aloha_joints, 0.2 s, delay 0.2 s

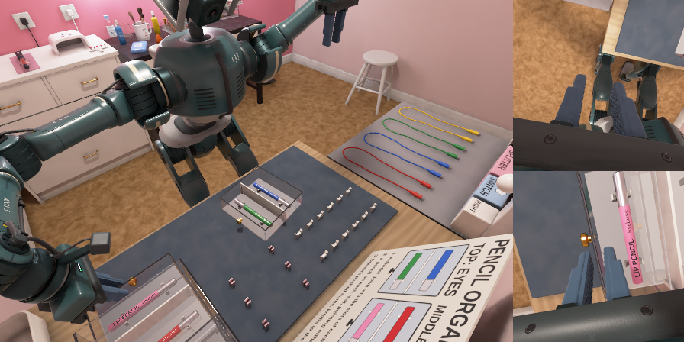R joints 101 75 -93 75 -69 98 -88, 443 -474 118, 0 34 -94, 100 1 0, 14. L joints 147 50 -101 102 -46 114 -122, 323 235 355, 0 0 -100, 0 -100 0, 28. Torso joints 254. Base. Camera 761 -393 599, -56 45 -70, 65 76 -3
[2.565, 0.878, -1.755, 1.777, -0.798, 1.995, -2.127, 0.26, 1.768, 1.311, -1.617, 1.307, -1.208, 1.718, -1.535, 0.12, 0.254, 0.000, 0.000, 0.000]

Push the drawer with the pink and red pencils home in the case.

[2.565, 0.878, -1.755, 1.777, -0.798, 1.995, -2.127, 0.26, 1.811, 1.441, -1.559, 1.496, -1.222, 1.649, -1.445, 0.12, 0.254, 0.000, 0.000, 0.000]
